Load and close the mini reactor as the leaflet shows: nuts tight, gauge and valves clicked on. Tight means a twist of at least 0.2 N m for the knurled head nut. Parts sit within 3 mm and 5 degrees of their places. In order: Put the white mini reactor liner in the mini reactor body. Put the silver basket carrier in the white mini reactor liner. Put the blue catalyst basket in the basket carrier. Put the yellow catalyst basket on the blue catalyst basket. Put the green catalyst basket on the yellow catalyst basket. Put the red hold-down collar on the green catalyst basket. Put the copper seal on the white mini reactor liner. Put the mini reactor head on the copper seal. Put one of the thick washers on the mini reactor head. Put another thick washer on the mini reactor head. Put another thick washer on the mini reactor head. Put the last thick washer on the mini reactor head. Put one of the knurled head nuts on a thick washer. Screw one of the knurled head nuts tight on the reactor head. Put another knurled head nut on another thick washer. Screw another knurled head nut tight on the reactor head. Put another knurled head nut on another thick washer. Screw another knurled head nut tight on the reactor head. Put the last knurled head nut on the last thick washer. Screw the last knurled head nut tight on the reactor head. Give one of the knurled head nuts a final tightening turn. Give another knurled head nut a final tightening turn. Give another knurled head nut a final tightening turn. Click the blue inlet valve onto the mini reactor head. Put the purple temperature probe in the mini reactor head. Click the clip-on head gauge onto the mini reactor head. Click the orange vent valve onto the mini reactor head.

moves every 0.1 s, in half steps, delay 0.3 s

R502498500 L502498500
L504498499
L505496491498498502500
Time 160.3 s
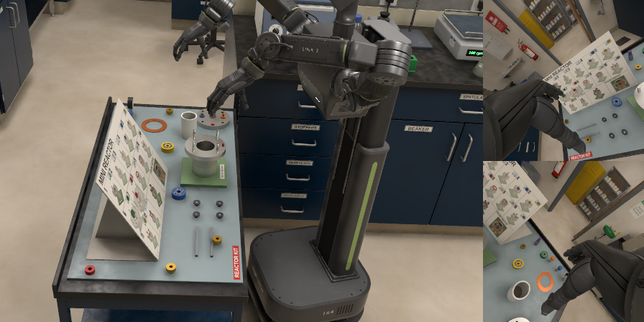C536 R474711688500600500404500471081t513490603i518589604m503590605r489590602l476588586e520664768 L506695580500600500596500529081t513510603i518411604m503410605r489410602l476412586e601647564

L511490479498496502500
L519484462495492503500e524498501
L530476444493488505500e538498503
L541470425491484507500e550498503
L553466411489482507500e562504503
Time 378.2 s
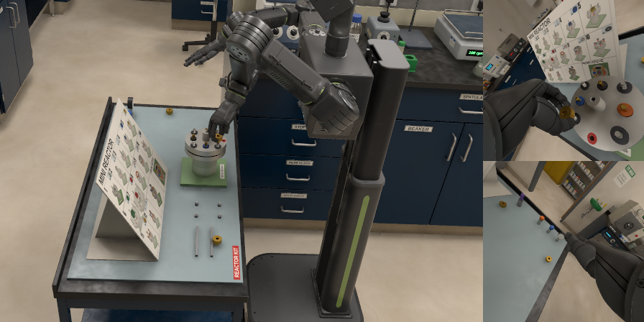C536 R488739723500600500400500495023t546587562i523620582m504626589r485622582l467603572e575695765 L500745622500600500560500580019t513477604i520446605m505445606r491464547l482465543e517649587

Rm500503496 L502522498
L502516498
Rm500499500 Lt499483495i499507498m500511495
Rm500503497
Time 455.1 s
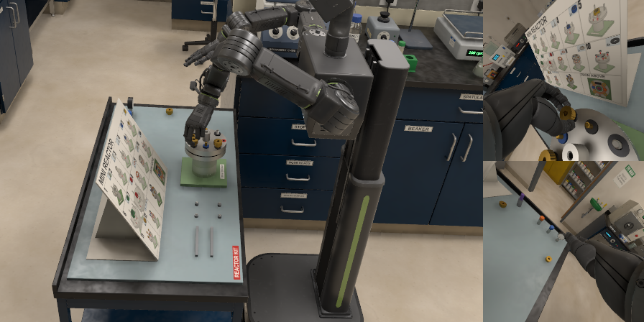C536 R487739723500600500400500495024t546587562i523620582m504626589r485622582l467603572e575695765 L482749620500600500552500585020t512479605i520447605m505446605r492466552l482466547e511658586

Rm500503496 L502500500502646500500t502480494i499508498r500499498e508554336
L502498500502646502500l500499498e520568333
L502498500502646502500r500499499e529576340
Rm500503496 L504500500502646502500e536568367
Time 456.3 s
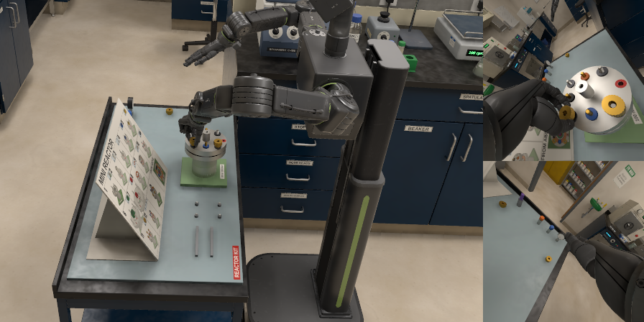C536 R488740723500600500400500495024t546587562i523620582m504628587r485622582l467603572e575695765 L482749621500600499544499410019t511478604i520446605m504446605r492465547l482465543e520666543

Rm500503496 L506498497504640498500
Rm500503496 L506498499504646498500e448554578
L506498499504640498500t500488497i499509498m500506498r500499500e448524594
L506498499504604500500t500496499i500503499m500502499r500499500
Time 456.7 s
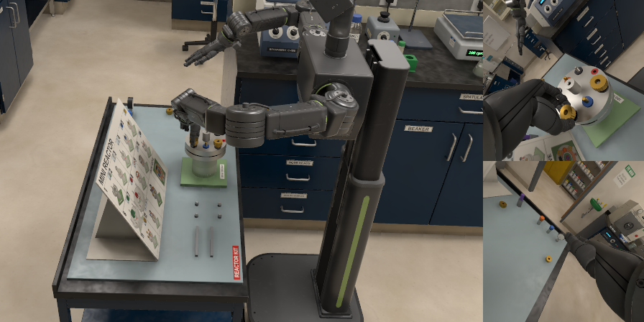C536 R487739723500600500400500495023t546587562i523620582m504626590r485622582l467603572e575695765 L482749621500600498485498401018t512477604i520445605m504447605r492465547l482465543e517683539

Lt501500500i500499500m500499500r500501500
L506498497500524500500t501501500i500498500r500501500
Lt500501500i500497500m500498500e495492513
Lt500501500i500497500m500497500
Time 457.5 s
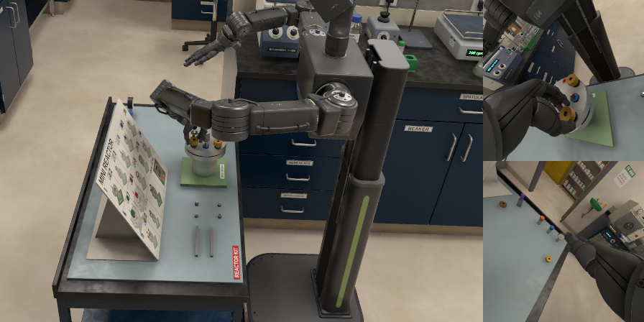C536 R488739723500600500400500495024t546587562i523620582m504626589r485622582l467603572e575695765 L482749621500600500421500439026t512481605i521442606m504443605r492465547l482465543e508689554

L502498498500492500500t500499500m501498500r500500503l500500502
L502498498500456500500r500500502l501500501
Rm500503496 L502498498500414502500t500499500l500500501e531482438
L502500498500380502500r500500502l500500501
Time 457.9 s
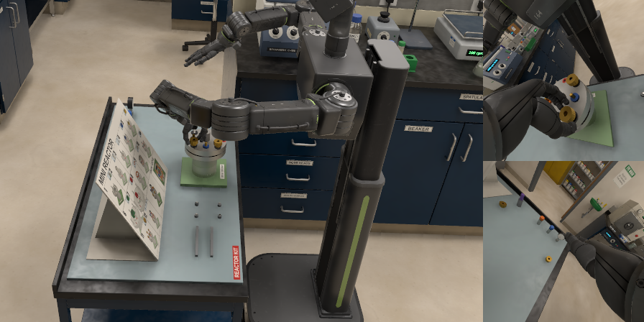C536 R487739723500600500400500495023t546587562i523620582m504625590r485622582l467603572e575695765 L482749621500600500421500438032t513483604i520439606m505440605r492466552l482467547e508688554

Rm500499500 L502498498502364502500l500500501e550450424
Rm500503497 L502498498502358500500r500500502l501500502
L502496502504362500500e537382492
L504496502506390501500
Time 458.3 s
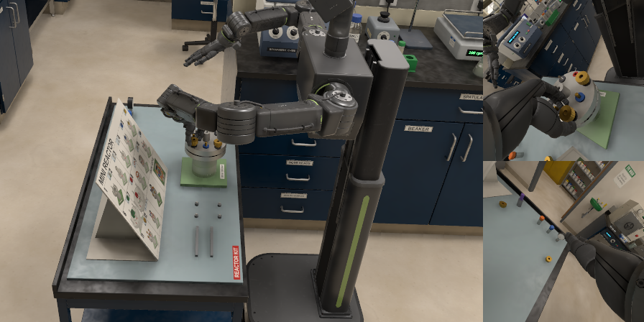C536 R487739723500600500400500495024t546587562i523620582m504626589r485622582l467603572e575696765 L482749621499600498456498410031t513482604i520439606m506438605r492466554l482467548e512686546

Rm500500499 L504494502506424501500l500500501
Rm500500499 L504496498504452500500
Rm500500499 L502496498502464500500
Rm500503496 L501498494500468500500e507430562
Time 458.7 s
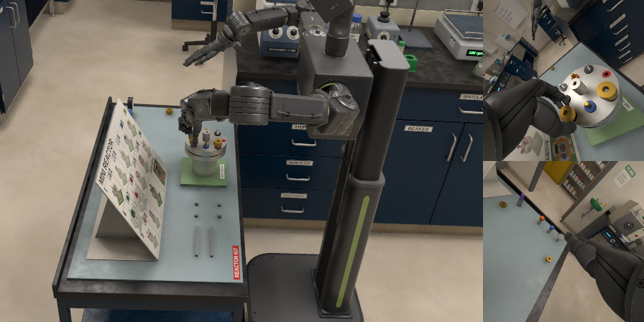C536 R488739723500600500400500495025t546587562i523620582m504628587r485622582l467603572e575695765 L482749621500600499525499403031t513482604i520439606m506438605r492466556l483467550e518671542

Rm500503496 L504498496500468500500e504458540
L506500499500470498500
L504498500500468500500
L502500498500464500500e496568440
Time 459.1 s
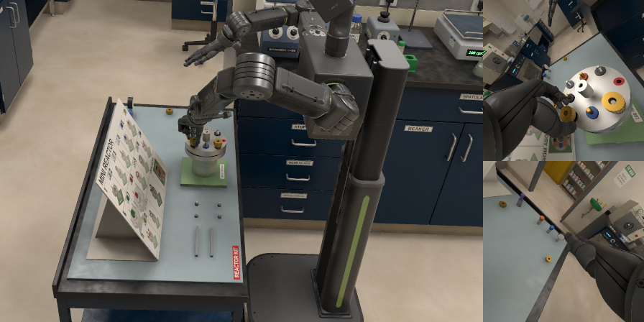C536 R487739723500600500400500495023t546587562i523620582m504626589r485622582l467603572e575695765 L482749621500600500545500411031t513482604i520439606m506438605r492466556l482467550e520657551

L500500496500436502500
L498498496500402502500
L498496498500374504500
L496492498502360504500e457542549
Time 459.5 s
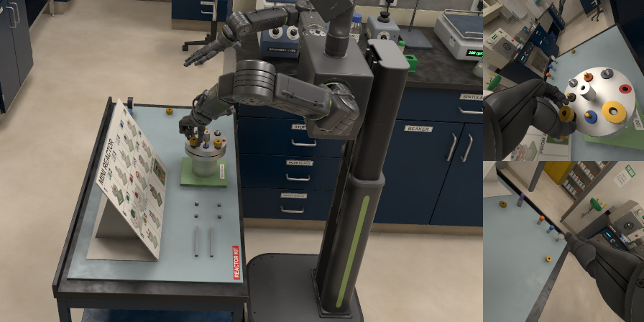C536 R488739723500600500400500495024t546587562i523620582m504626589r485622582l467603572e575695765 L482749621501600499561499420031t513482604i520439606m506438605r492466556l482467550e520659548

L500494500502356504500e451508588
L502496500500356504500e458460629
Rm500499500 L504498500498356502500e472426664
Rm500503496 L504498498498356502500t500498500i500503500m500502500e492412682
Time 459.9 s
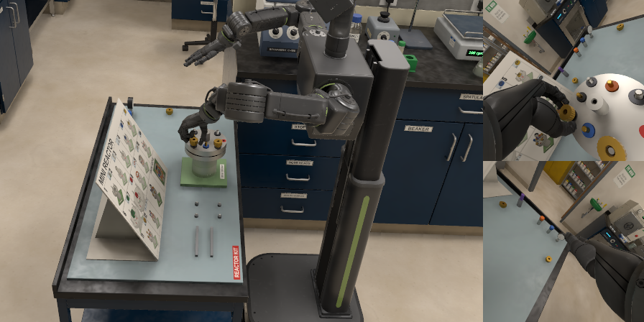C536 R488739723500600500400500495024t546587562i523620582m504626589r485622582l467603572e575696765 L482749620501600500597499474031t513482604i520439606m506438605r492466556l482467550e516671546

L504498496496356502500t500496500i500506500m500505500e507422678
L504496496496360502500t500496500e510454652
Rm500503496 L504496498498394500500t500496500i500506499m500505500
Rm500499500 L502496500500436500500t500501500i500506500m500505500
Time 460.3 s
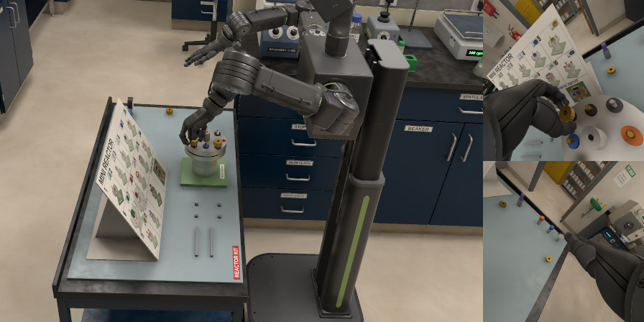C536 R487739723500600500400500495023t546587562i523620582m504625590r485622582l467603572e575695765 L482749621501600501586499551029t513481604i520440606m506439605r492466556l482467550e510663567

Rm500502497 L502498498i500501500m500505500
Rm500503496 Lt501494499i500502499m499502499
Lt501487497i499505498m499504498r500500498l500500498
Lt501483496i499507498m499506497
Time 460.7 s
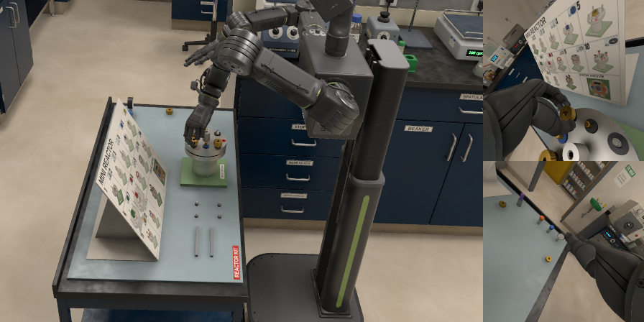C536 R487740723500600500400500495023t546587562i523620582m504625591r485622582l467603572e575695765 L482749620500600500547500588022t512480604i520445606m506445606r492466556l482467550e512657585

Rm500503496 Lt501488497i499506498m500505498r500500497l501500498
Li499507498m500506498l501500498
L502498496500520500500r500500498e506490499
L502498496500562500500r500500498l500500498
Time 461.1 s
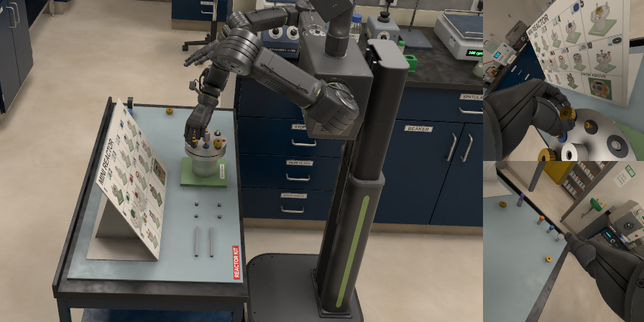C536 R488739723500600500400500495023t546587562i523620582m504626590r485622582l467603572e575695765 L482749621500600500545500589020t513477604i520445605m505445605r492466554l482467548e512658586

L502500498500602500500t500489497r500500498l500500498
L504500498500630500500e503504399
L504500498500640500500t499487496r500500498l500500498e497536358
L504500498500644500500t499485496i499507498m500506497r500500498e503550341
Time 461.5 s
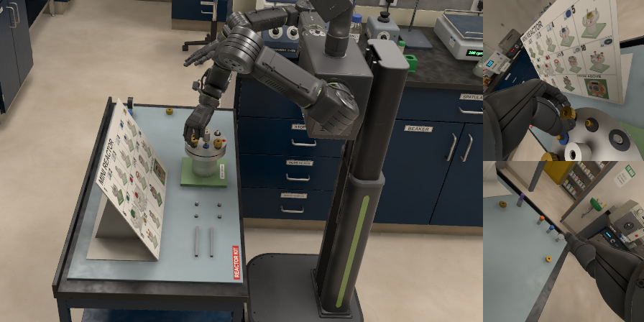C536 R488740723500600500400500495023t546587562i523620582m504626589r485622582l467603572e575695765 L482749620500600500560500580019t513478604i520446605m505446605r492466551l483467546e512656586

L504500498502644502500t499484495i498508497m500507497l500499499e516558337
L504498498502644502500r499499499l500499499e529566342
L504498498502642502500e535568359
Rm500499500 L504500498502642502500r500499499l500499499e536562385
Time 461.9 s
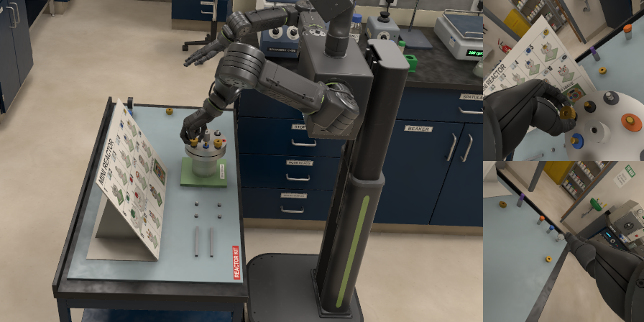C536 R487739723500600500400500495024t546587562i523620582m504626589r485622582l467603572e575695765 L482749621501600500599499517019t513478604i520446605m505446605r492467549l482467544e513658567

Rm500503496 L504500496502634502500e529530432
L504500496502618502500e519506468
L500498498504602504500t500487496i499510497m500509496r499499499
Rm500503496 L498498498504594504500
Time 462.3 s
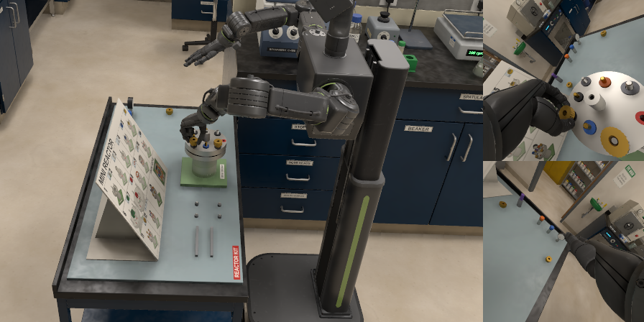C536 R487739723500600500400500495023t546587562i523620582m504625591r485622582l467603572e575695765 L482749621502600498582498442019t513476604i520445605m505445605r492465548l482466543e517668545

L500498498504602502500
Rm500499500 L502498498504618500500
Rm500503497 L502498498504632498500e467608514
L502498498504642496500
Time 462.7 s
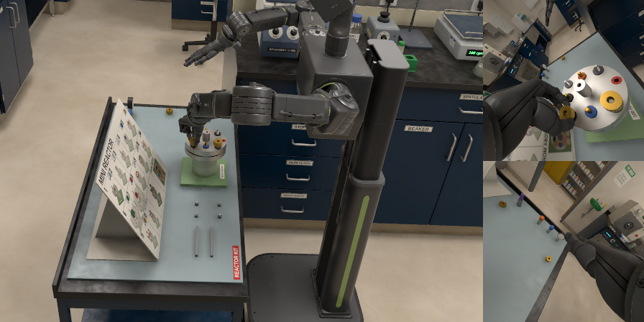C536 R488739723500600500400500495024t546587562i523620582m504626589r485622582l467603572e575695765 L482749621500600498536498407019t512477604i520446605m505445604r491465547l482465543e520670540

L504498498504644496500e448560576
Rm500500499 L504498498504642496500t499488497i499507498m500507498r500499500e448526594
Rm500500499 L504498498504606498500t500495499i500503499m500503499e459498583
Rm500500499 L504498500502558498500t501500500i500499500m500499500r500501500
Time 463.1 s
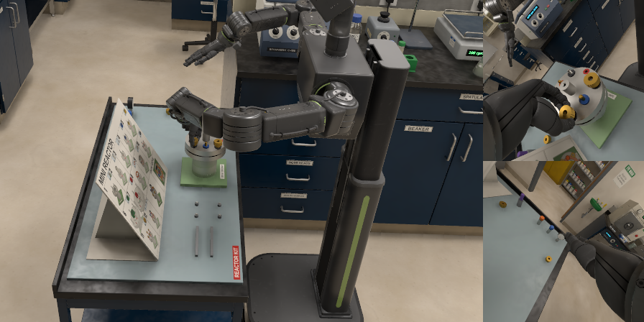C536 R488739723500600500400500495024t546587562i523620582m504628587r485622582l467603572e575695765 L482749621499600498467498406019t513477604i520446605m505445604r491465547l482465543e515687541

Rm500503496 L504498498500486500500t501501500i500498500r500501500e502482498
Rm500503496 L502498498500426500500t500501500i500498500m500498500e525476453
L502498498500384500500t500502500i500498500m500498500
L502498498502366500500t500503500i500497500m500497500e548452426
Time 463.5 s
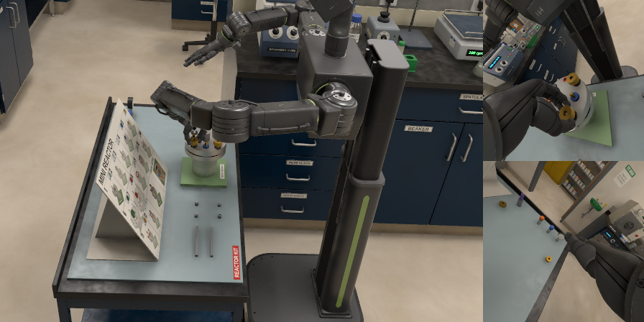C536 R487740723500600500400500495023t546587562i523620582m504626590r485622582l467603572e575695765 L482749621500600500423500436021t513478604i520445605m505444605r491465547l482465543e509689552

L502498500502360500500t500502500
L502498502504362502500i500498500r500500501l500500501e541384486
L502496502504388502500t500501500i500498500l501502502
L504494500506422501500r500501505l500501504
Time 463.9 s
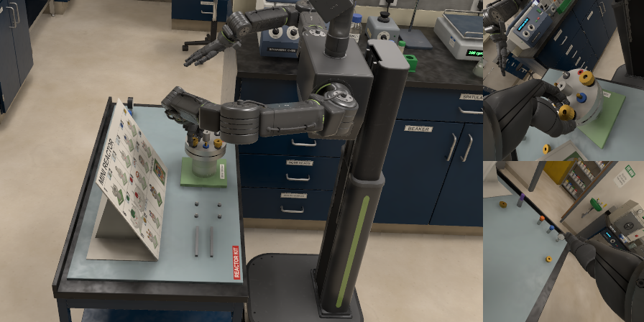C536 R488739723500600500400500495024t546587562i523620582m504626589r485622582l467603572e575696765 L482750620499600498472498404027t513481604i521442605m506441605r491465547l482465543e513684544

L504494498504450500500m500499500r500501504l500501503
L504496498502464500500t500501500i499499500
Rm500499500 L502498496500468500500r500500502l500500501e505428564
Rm500503496 L502498496500470500500l500500501e506446552
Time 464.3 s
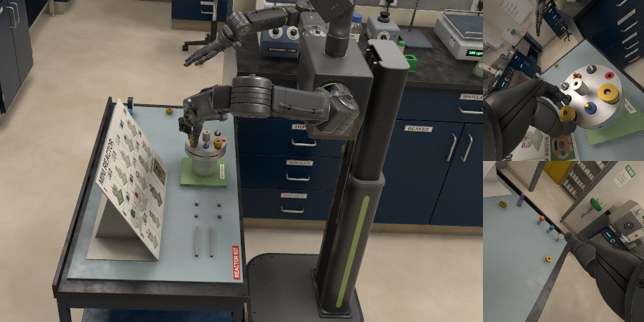C536 R488739723500600500400500495024t546587562i523620582m504626589r485622582l467603572e575696765 L482749621500600499530499405029t513481604i521440605m506440605r491466551l482467546e519667544

L506500497500470498500r500500502
L506500499502470500500r500500502l501500501e501508490
Rm500503496 L504500500502470500500l501500501
L502500500500450502500l500500501e492580430
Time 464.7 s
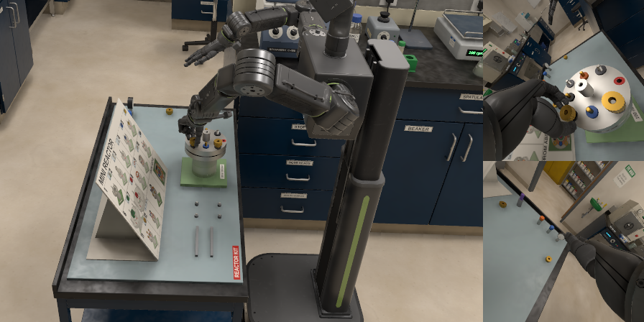C536 R487739723500600500400500495023t546587562i523620582m504625590r485622582l467603572e575695765 L482749620500600499547500412031t513482604i520439605m506439605r492466553l481467547e520655553

Rm500499500 L500498498500418502500r500500501l500500501
Rm500503497 L496496496500386502500l500500501
L494494497502366504500
L496494498502358504500l501500501e455526563
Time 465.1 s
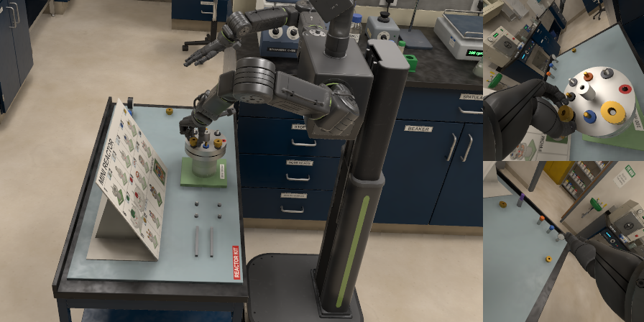C536 R488739723500600500400500495024t546587562i523620582m504626589r485622582l467603572e575696765 L483750621501600499564499423031t513482604i520439605m506439605r492466555l482467549e520658549

Rm500500499 L500496500500358504500e454482610
Rm500500499 L504496500500358502500e466442649
Rm500500499 L504498498498358502500e480424669
Rm500503496 L504498496496356502500t500496500i500504500m500504500e497426677
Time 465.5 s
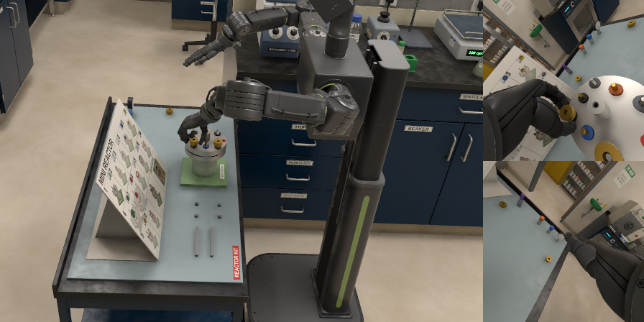C536 R488739723500600500400500495025t546587562i523620582m504628587r485622582l467603572e575696765 L482750620501600500599499483031t513482604i520439605m506439605r492466556l482467550e515671547

Rm500503496 L504498496496356502500e506446662
L504496496496380502500i500504500m500504500e507472620
L504496498498422500500t500502500i500504500m500504500
Lm500504500
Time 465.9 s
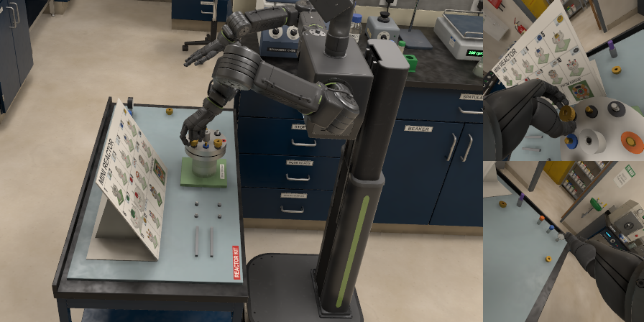C536 R488739723500600500400500495023t546587562i523620582m504626589r485622582l467603572e575695765 L482750620501600501582499557027t513481604i520441605m506441605r492466556l482467550e511661571

L502498498500486500500i500504500m500504500
Li501500500m500504500
Li500499500m500502500
Lt500493499i500502499m500502499r500500499
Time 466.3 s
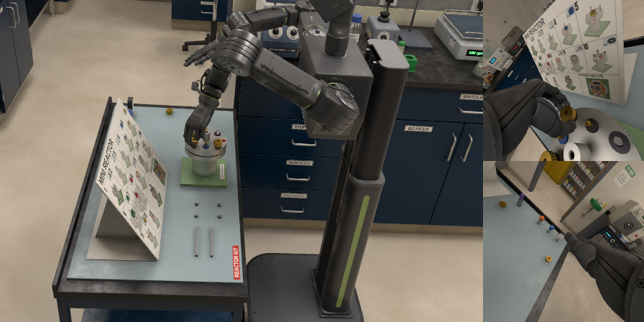C536 R487739723500600500400500495024t546587562i523620582m504626589r485622582l467603572e575695765 L482749620500600500550500586024t513481604i520445605m506445605r492466556l482467550e512658585

Lt501487497i499506498m499505497r500500497l500500498
Rm500499500 Lt501482496i499509498m499508497
Rm500503496 L502500498500508500500t501490498i499506499m500505498e502494504
L502498498500544500500m500505498r500500498l501500498e511478495
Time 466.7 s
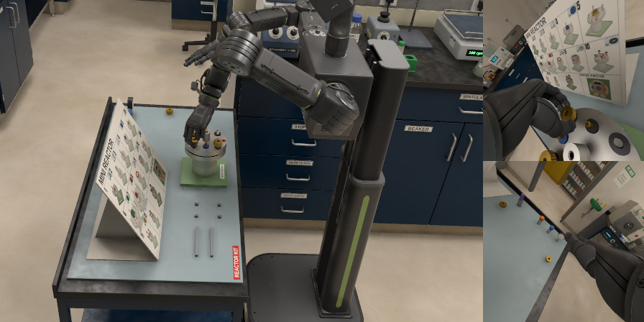C536 R488739723500600500400500495024t546587562i523620582m504626589r485622582l467603572e575695765 L482749620500600500549500587021t513479604i520445605m506446605r492466555l482467550e512658586

L500500500500586500500r500500498
Rm500503496 L502500500500618498500r500500498l500500498e505498415
L502500500500634500500t501489497i499506498m500506498r500500498l500500498e498524373
Rm500499500 L502500502500640500500t501487497i499507498r500500498e502542349
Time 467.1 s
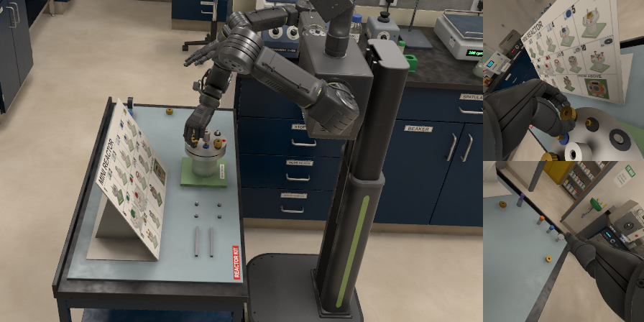C536 R488739723500600500400500495024t546587562i523620582m504626589r485622582l467603572e575695765 L482749620500600500559500581019t513478604i520446605m505447605r492466552l483467547e512656586

Rm500503497 L502500502502642500500t501485496i499508497m500507497r500500498l500499498e511554342
L504500502502642500500m500507497r500499498e523566343
L504500500502642502500t502484496i499508498e532570354
Rm500500499 L506500499502642502500l500499499e535558381
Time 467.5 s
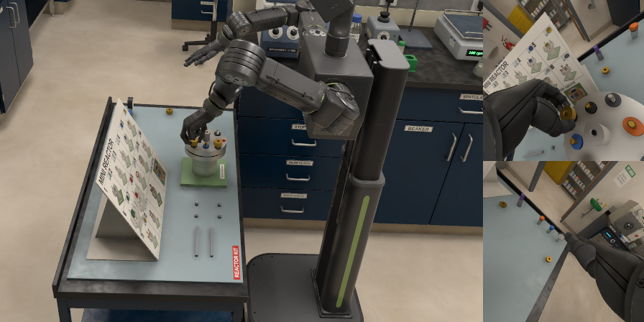C536 R487739723500600500400500495023t546587562i523620582m504625591r485622582l467603572e575695765 L482749620501600500598499521019t512478604i520446605m505447605r492467550l482467545e513657570

Rm500500499 L506500499502640502500e531520430
Rm500500499 L506500499502622502500t503486496i499509497r500499499e520482482
Rm500503496 L502500500504600502500e508484499
Rm500503496 L500500500504582502500
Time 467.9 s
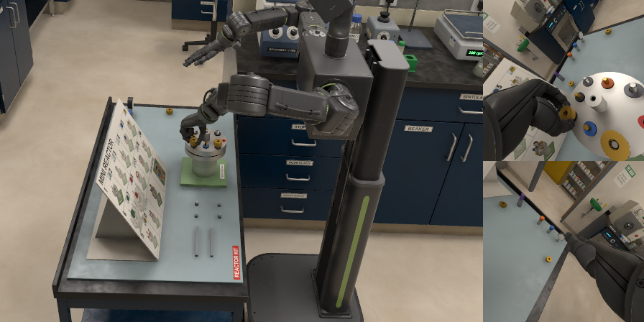C536 R487739723500600500400500495024t546587562i523620582m504627589r485622582l467603572e575696765 L482749621501600499584498446019t512477604i520445605m505446605r492466548l482465543e517667547

L502500500502580502500
L504500500502598500500
L504500498502620498500e474626487
L506500497504636496500
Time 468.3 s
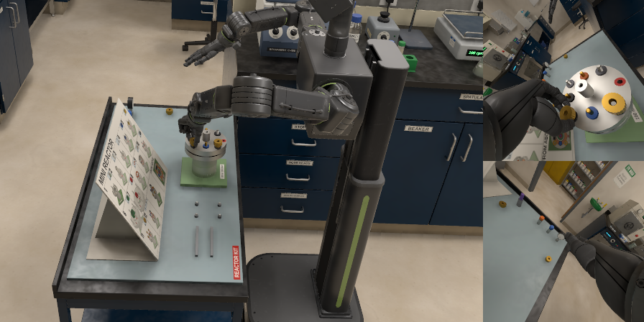C536 R487740723500600500400500495024t546587562i523620582m504626589r485622582l467603572e575696765 L482749621500600499541499409019t512478604i520446605m505447605r492465547l482465543e520666543

L506500497504642496500e454578555
L508500497504644496500
L508498497504630496500t500491497i499507498m500505498r500499500e450520592
L506498497502592496500t500498500i500502500m500501500r500499500e464500574
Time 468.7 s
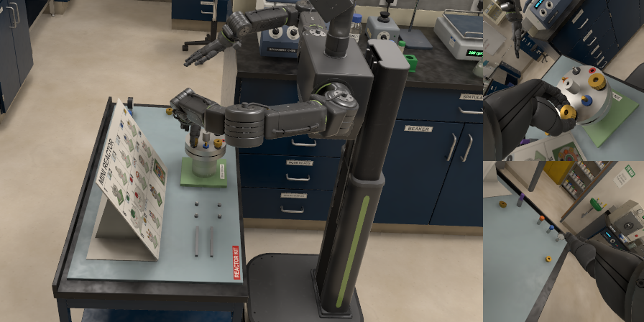C536 R488739723500600500400500495024t546587562i523620582m504626589r485622582l467603572e575695765 L482749621498600498479498402019t514477604i520445605m505447605r492465547l482465543e516684540

Lt501501500i500499500m500499500r500501500
Rm500499500 Lt501501500i500498500m500499500r500501500
Rm500503496 Lt501502500i500498500m500498500
Lt500502500i500498500m500498500
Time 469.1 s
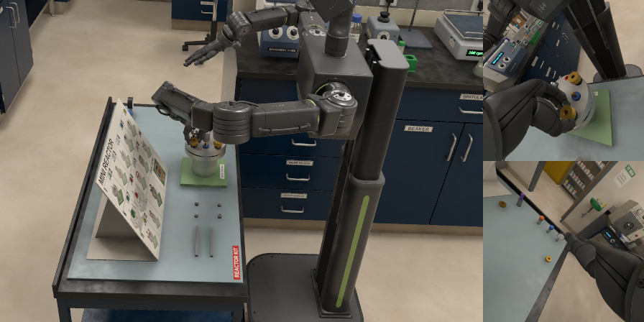C536 R487740723500600500400500495024t546587562i523620582m504626589r485622582l467603572e575695765 L482749621499600500424499435021t513478604i520445605m505446605r492464547l482465543e509689551

Lt500503500i500497500m500497500
Rm500503496 Lt500502500
Rm500499500 Lt500501500
Rm500502497 Lm500497500r500500503l500501501
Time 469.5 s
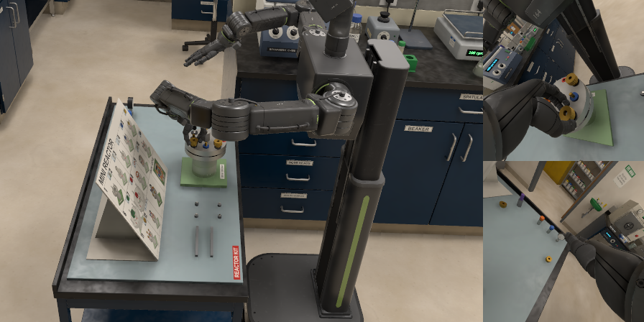C536 R488739723500600500400500495024t546587562i523620582m504626589r485622582l467603572e575695765 L482749621500600500421500438025t514481604i520442605m505443605r492465547l482465543e508689554

Rm500503496 L502500500500486500500t499500500i500499500r500501503l500502504
L502500500500446500500r500501506l500501503
L502500498500402500500e535482432
Rm500503496 L502498498500370500500l500500501
L502496498502356500500r500500502l500500501e551434430
